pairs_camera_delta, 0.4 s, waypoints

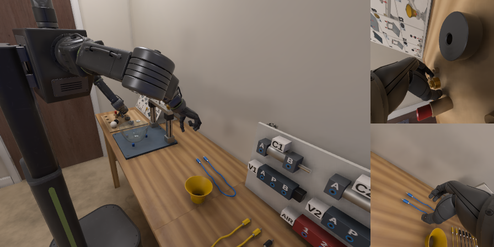R 17 23 806, -2 90 44, 95 -12 28, 41, tips 13 12 105, 20 66 105, 5 66 105, -8 33 55, -18 33 50. L -502 -70 1444, -59 48 66, -56 35 -75, 24, tips 13 -14 104, 13 -64 105, 5 -37 63, -8 -34 56, -18 -33 50. Base. Camera 590, 2 -90 -44

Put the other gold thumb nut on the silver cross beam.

R: position x=+0 y=+0 z=+0 grip=+1 thumb thumb_x=+0 thumb_y=+0 thumb_z=+0 index index_x=+0 index_y=+0 index_z=+0 middle middle_x=+0 middle_y=+0 middle_z=+0 ring ring_x=+0 ring_y=+0 ring_z=-1 little little_x=-1 little_y=+0 little_z=-1 | L: position x=+0 y=+1 z=+1 rotation rx=+0.0 ry=+0.1 rz=+0.0 grip=+1 thumb thumb_x=+0 thumb_y=+1 thumb_z=+1 index index_x=+0 index_y=+0 index_z=+0 middle middle_x=-1 middle_y=+0 middle_z=-1 ring ring_x=+0 ring_y=+0 ring_z=+0 little little_x=-1 little_y=+0 little_z=+0 | base forward=+0 left=+0 turn_left=+0.0
